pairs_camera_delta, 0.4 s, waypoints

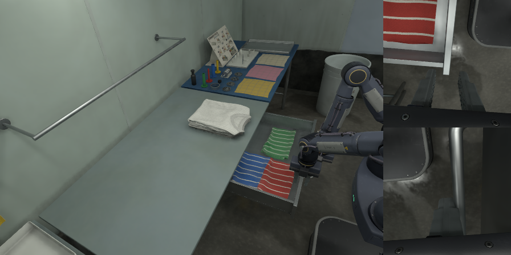R 690 217 1284, 11 78 61, -87 -22 44, 0. L 477 235 1021, 11 79 61, 87 22 -44, 30. Base. Camera 1772, -11 -78 -61

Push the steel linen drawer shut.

R: position x=-37 y=-8 z=+19 rotation rx=+0.3 ry=-0.6 rz=+1.0 | L: position x=+0 y=+0 z=+0 | base forward=+0 left=+0 turn_left=+0.0
